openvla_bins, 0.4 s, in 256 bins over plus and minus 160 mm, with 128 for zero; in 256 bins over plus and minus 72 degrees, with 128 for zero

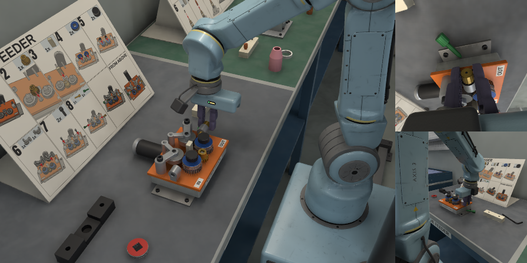R 14 -21 989, -3 83 56, 91 25 -32, 16. Camera 698, -3 -75 -66

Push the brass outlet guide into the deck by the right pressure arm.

128 126 127 128 128 128 104
